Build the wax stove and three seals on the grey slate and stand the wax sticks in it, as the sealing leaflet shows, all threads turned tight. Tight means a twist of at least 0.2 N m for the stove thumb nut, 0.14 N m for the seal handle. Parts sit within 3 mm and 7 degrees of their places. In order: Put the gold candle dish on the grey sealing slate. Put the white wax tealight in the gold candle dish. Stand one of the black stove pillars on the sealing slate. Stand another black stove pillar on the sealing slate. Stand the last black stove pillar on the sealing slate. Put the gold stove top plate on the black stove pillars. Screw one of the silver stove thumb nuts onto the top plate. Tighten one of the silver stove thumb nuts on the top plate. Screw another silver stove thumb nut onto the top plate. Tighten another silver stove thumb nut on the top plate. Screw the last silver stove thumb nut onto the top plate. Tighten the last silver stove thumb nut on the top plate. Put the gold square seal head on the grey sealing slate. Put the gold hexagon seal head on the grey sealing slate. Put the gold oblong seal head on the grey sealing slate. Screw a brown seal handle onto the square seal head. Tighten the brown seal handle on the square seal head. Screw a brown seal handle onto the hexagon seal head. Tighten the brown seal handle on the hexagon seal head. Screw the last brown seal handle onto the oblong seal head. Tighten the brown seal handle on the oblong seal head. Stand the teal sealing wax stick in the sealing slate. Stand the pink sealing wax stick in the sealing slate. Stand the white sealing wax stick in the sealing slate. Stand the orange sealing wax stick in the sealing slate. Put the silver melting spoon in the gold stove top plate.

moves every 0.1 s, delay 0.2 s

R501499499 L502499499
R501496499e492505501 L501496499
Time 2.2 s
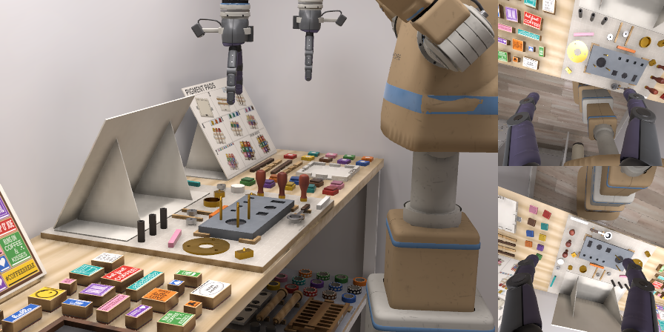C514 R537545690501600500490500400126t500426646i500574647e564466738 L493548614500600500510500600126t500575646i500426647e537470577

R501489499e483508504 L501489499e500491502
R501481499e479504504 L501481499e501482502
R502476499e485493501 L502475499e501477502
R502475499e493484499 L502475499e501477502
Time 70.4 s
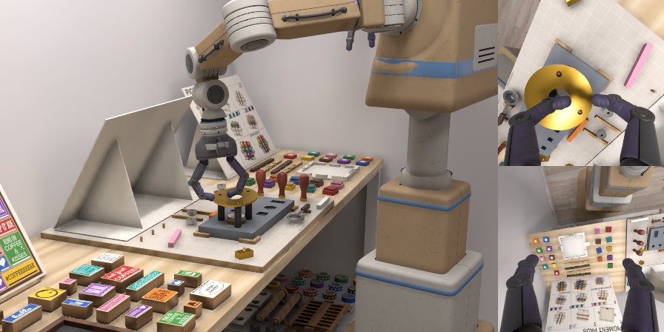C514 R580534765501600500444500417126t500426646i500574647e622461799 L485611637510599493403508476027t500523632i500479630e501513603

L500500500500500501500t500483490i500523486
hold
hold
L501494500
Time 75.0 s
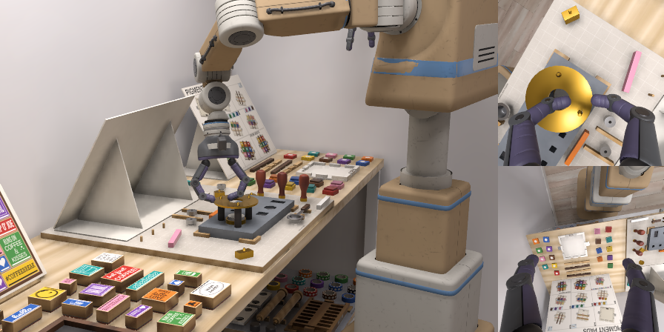C514 R580534765501600500444500417126t500426646i500574647e622461799 L485612637508595470402501480027t500522631i500479631e496511621

L501491500t500508500i500492500
L501484500500499500500t500506499i500494500
L501482500e499489500
L502484500499498501500t500500499e499487503
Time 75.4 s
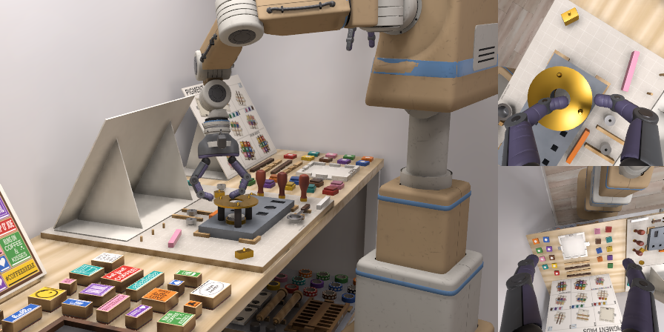C514 R580534765501600500444500417126t500426646i500574647e622461799 L485609637507595470402501480041t500529631i500472631e496510620

L502490500
L502495500500500500500
L501498500
hold
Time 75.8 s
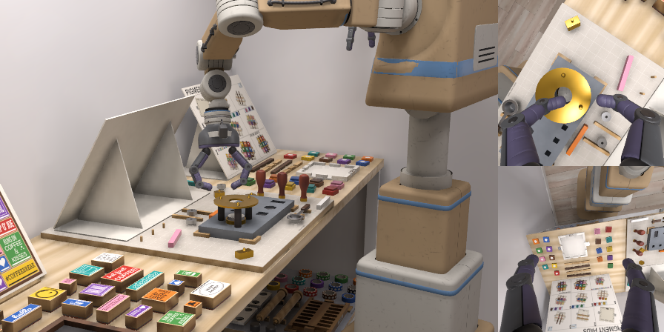C514 R580534766501600500444500417126t500426646i500574647e622461799 L486605637507595470402501479041t500529630i500471631e496506620

hold
Lt500505505i500495505
Lt500519514i500481514
Lt500535516i500465516
Lt500535510i500462510
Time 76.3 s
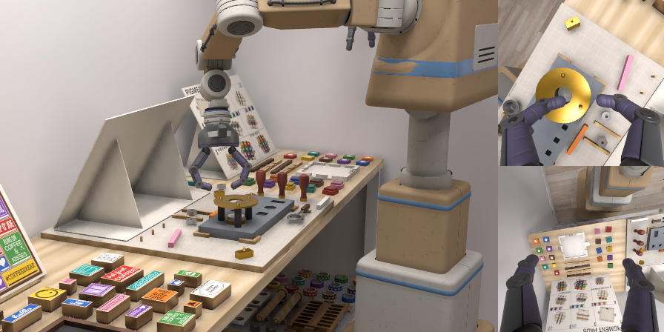C514 R580534765501600500444500417126t500426646i500574647e622461799 L485606637507595470402501479047t500532633i500468634e496506620

Lt500524503
Lt500513499i500488499
hold
hold
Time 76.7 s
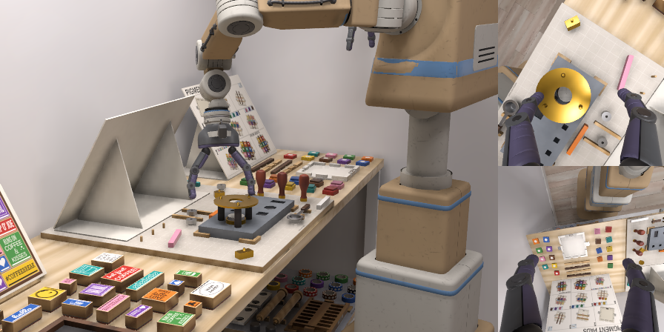C514 R580534765501600500444500417126t500426646i500574647e622461799 L485606637507595470402501479126t500570647i500428647e496506620

L501494500500499500500t500495500i500506500
L500490500500497501500t500488500i500513500
Re499501500 L498489502501487505500t500488500i500512500e500491501
L495492505501475508500t500490500i500511500e499493501
L491496507502464511500t500493500i500512500e499498499
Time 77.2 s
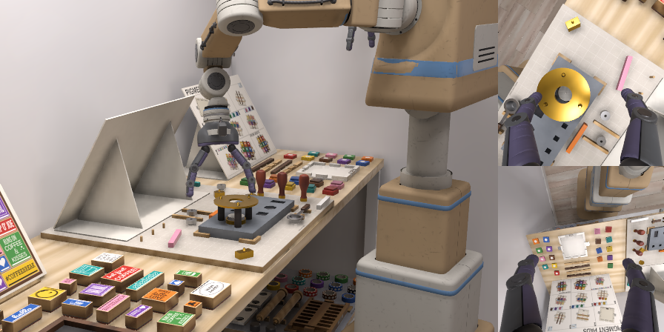C514 R580534765501600500444500417126t500426646i500574647e622461799 L485603637507595470403500476113t500566647i500436647e496504619

L489500509503458513500i500512500
L488502509504455513500t500495499i500512500
L489503508504454512500t500494499i500512500
L489503508504454511500t500492500i500512500
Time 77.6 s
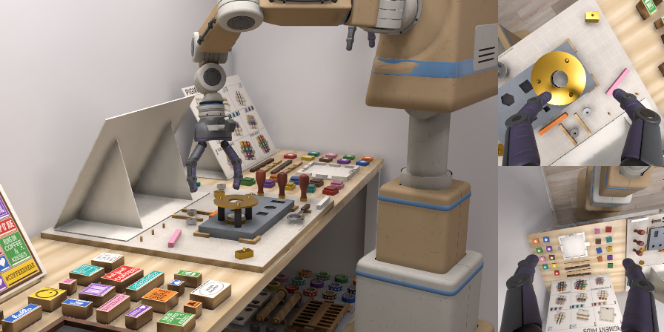C514 R580534765501600500444500417126t500426646i500574647e622461799 L481603640506597477429488431091t500557647i500450647e496505617

L489503509504454510500t500492500i500512500
L488504509505453509500t500491500i500512500
L488504509505454507500t500492500i500512500e501507499
L489504508505455506500t500492500i500505500e501507499
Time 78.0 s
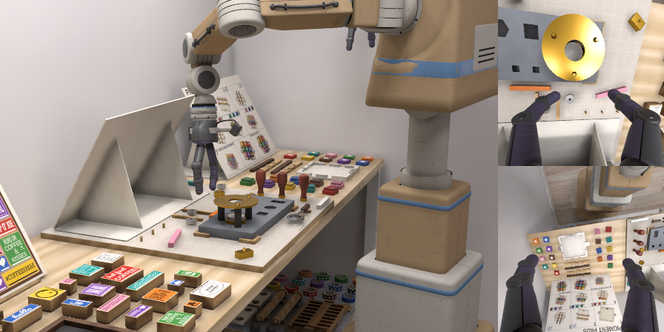C514 R580534765501600500444500417126t500426646i500574647e622461799 L476605644504599486489486402068t500547646i500463647e497508615

L490503508505457506500t500489500i500505500e501507498
L491505507505462505500t500488500i500503500e501507499
L492507506504467503500t500488500
L495509505503475502500t500495499i500511497
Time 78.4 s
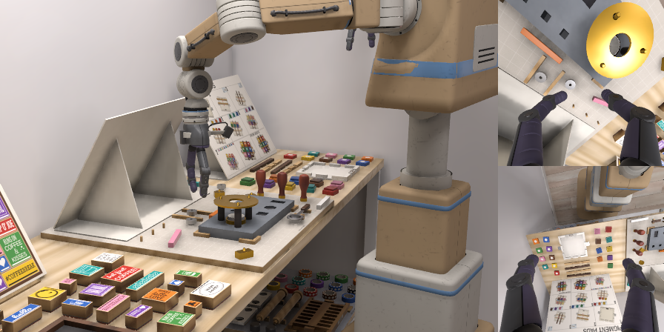C514 R580534765501600500444500417126t500426646i500574647e622461799 L470608648501600496555496417045t500534646i500472647e497511614

L497510503503482502500t500496500i500501500
L498510502502488501500
L500510501501492501500
L501509502
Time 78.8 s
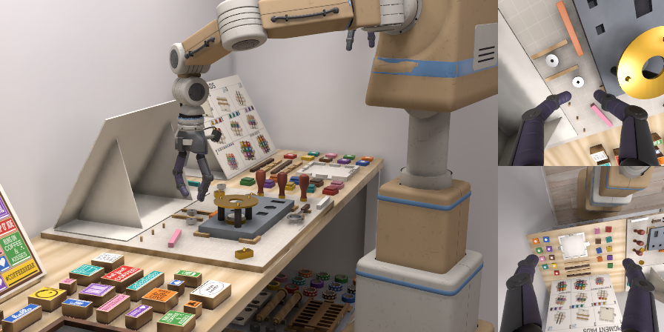C514 R580534765501600500444500417126t500426646i500574647e622461799 L468612649500600499576499435033t500527646i500478646e497515615

L501508501501499500500
L501507501501500500500
L502505500
L502503500
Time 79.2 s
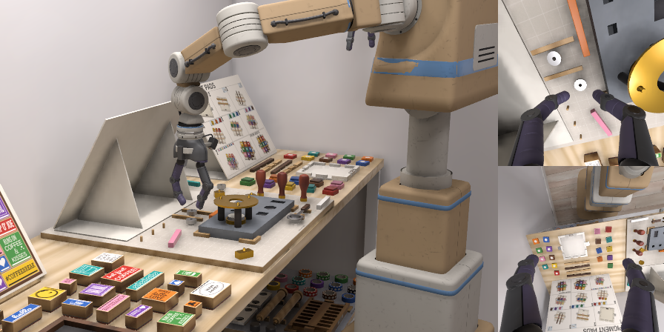C514 R580534765501600500444500417126t500426646i500574647e622461799 L467616650501600500579500439035t500526646i500475647e498517616

L501502500
L501502500
L502502500
L502502500
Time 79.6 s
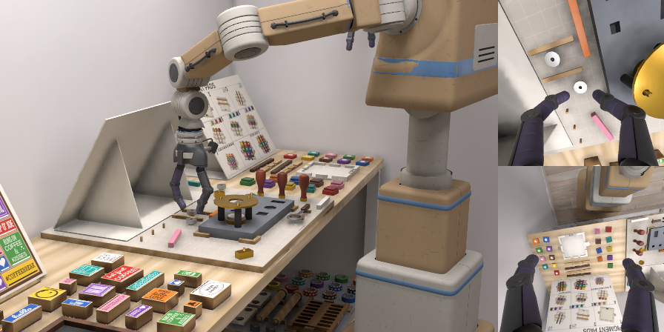C514 R580534765501600500444500417126t500426646i500574647e622461799 L467618650500600500579500439035t500526646i500475647e498518616

L502501500
L501500500
L501500500
hold
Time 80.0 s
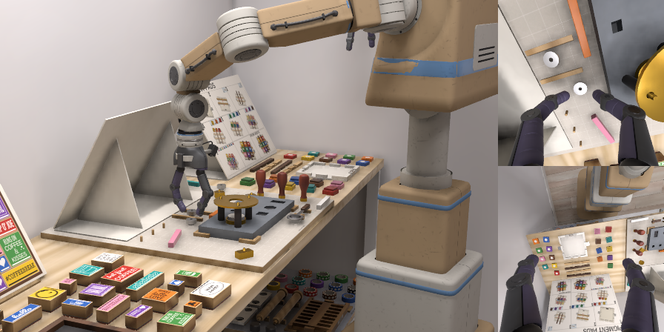C514 R580534765501600500444500417126t500426646i500574647e622461799 L467620650500600500579500439035t500526646i500475647e498519617

hold
hold
L502502501
L502507501
L502510501
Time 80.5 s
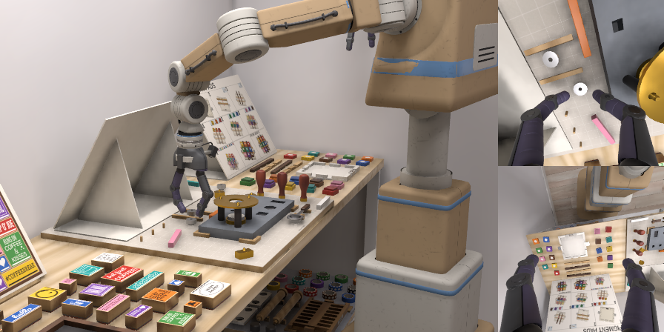C514 R580534765501600500444500417126t500426646i500574647e622461799 L467620650500600500579500439035t500526646i500475647e498520617

L502510501
L501507501
L501504501
hold
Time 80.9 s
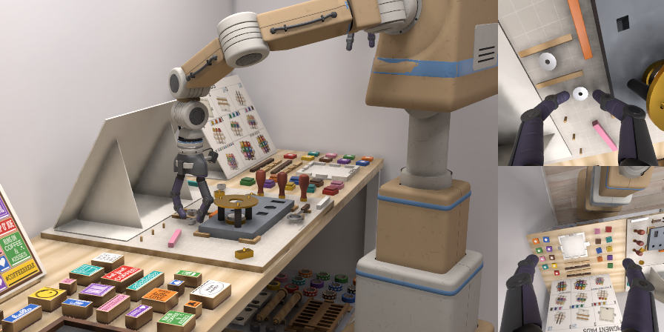C514 R580534765501600500444500417126t500426646i500574647e622461799 L467625650500600500579500439035t500526646i500475647e498522619

hold
hold
Lt500495500i500505500
hold
L502498500t500495500i500505500
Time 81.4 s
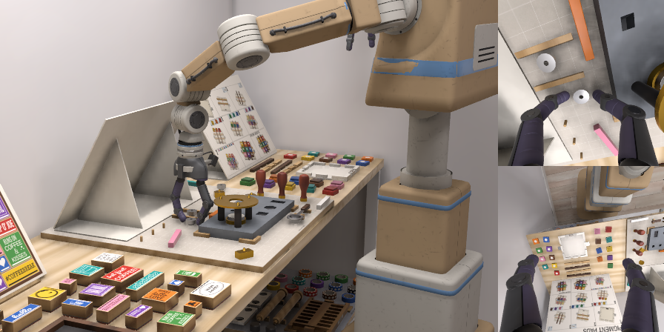C514 R580534765501600500444500417126t500426646i500574647e622461799 L467626651500600500579500439035t500526646i500475647e498523619

Lt500495500i500505500
Lt500495500i500505500
Lt500495500i500505500
Lt500499499i500502499
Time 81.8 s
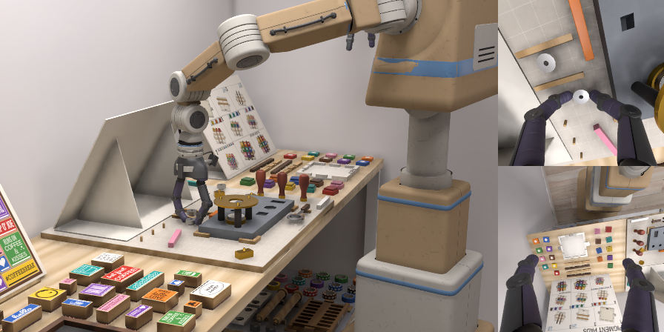C514 R580534765501600500444500417126t500426646i500574647e622461799 L467626651500600500579500439021t500519646i500481647e498523619

Lt500493497i500510496
Lt500488495i500518492
Lt500484494i500523490
L501494500
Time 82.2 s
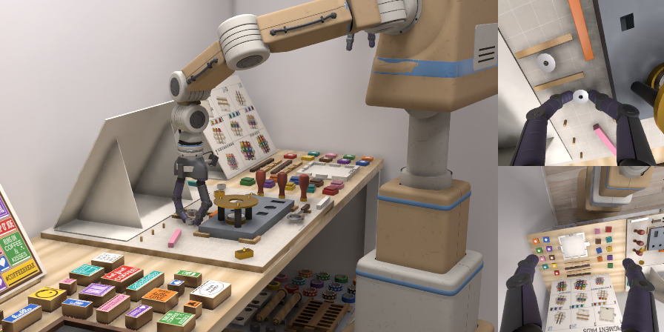C514 R580534765501600500444500417126t500426646i500574647e622461799 L467626651500600500579500439019t500518646i500482646e498523619

L501488500
L503476500
L506463500500499500500
L513454498500496500500e499475482
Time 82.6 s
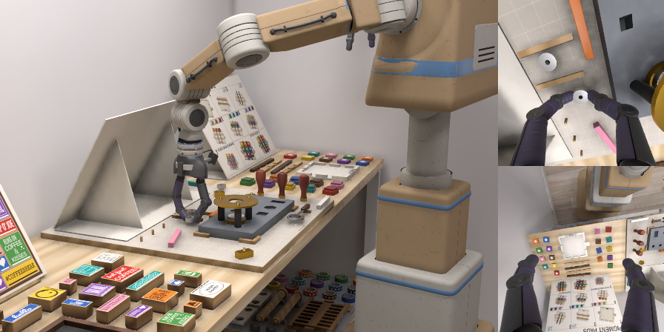C514 R580534765501600500444500417126t500426646i500574647e622461799 L467621651500600501579500439017t500517646i500483646e498520617

L523452496500493500500e503474475
L537458493500490499500
L547468491500487499500
L553479490499485499500
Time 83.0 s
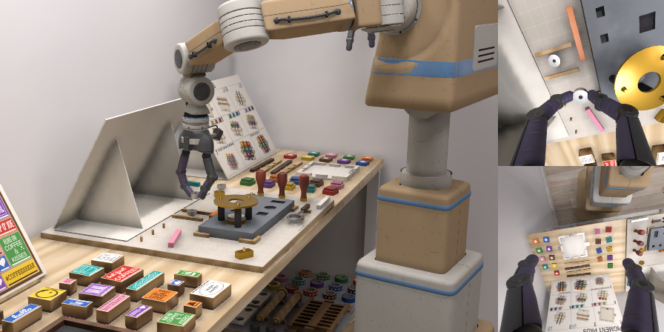C514 R580534765501600500444500417126t500426646i500574647e622461799 L473606649499600501583501444017t500517646i500483646e499511606

L551488491499485499500
L545495493500487498500
L533501495500491498500
L522506496500494499500
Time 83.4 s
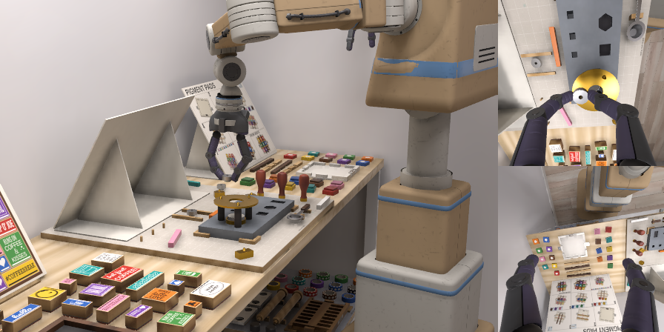C514 R580534765501600500444500417126t500426646i500574647e622461799 L493598645499600500592501462017t500517646i500483646e503510596

L511510498500497499500
L505511499
L502508500
L501504501
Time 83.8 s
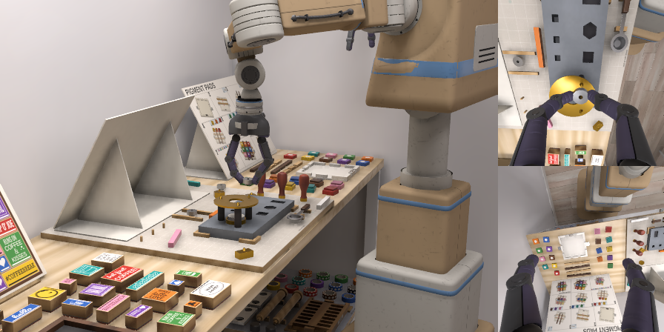C514 R580534765501600500444500417126t500426646i500574647e622461799 L501602644500600501595500469017t500517646i500483646e504512596

hold
hold
hold
L502499501
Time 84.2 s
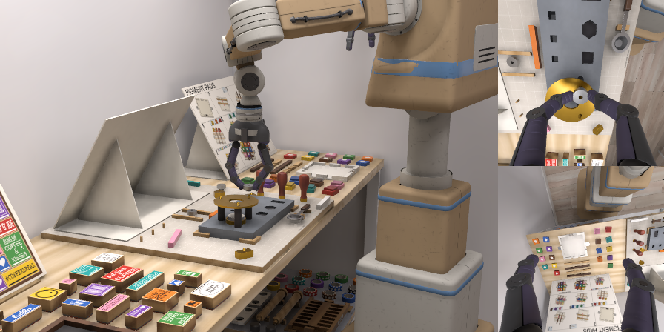C514 R580534765501600500444500417126t500426646i500574647e622461799 L501604644501600501595500469017t500517646i500483646e504512596

L502500502
L502502502
L502503501
L502503500
L502503500
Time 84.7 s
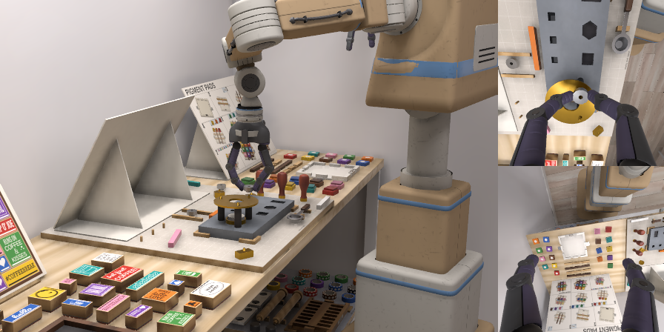C514 R580534765501600500444500417126t500426646i500574647e622461799 L501605645500600501595500469017t500517646i500483646e504513597

L501504500
L501504500
hold
hold
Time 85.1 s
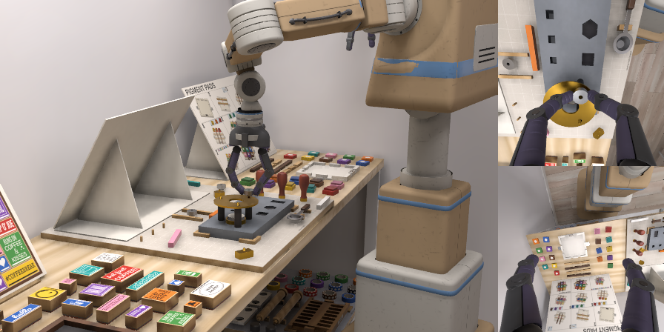C514 R580534765501600500444500417126t500426646i500574647e622461799 L501607644501600501595500469017t500517646i500483646e504514597

hold
L502499500500524500500e498497504
L502499500500548500500t500486494i500521492
L502499500500560500500
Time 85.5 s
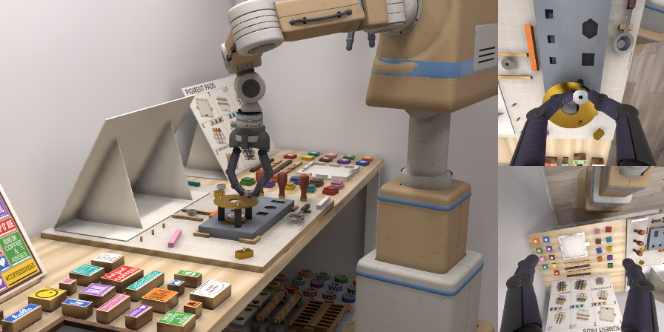C514 R580534765501600500444500417126t500426646i500574647e622461799 L501607644501600500586500449017t500517646i500483646e504514597

L502499500500561500500
L502499500500561500500
L501499500500561500500e498497502
L501499500500561500500
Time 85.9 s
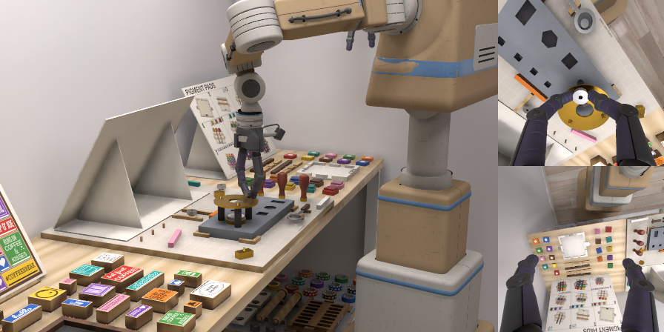C514 R580534765501600500444500417126t500426646i500574647e622461799 L501607644501600500517500401017t500517646i500483646e503513597

L501499500500561500500
L501499500500561500500
L501499500500561501500e498496503
L501499500500562501500
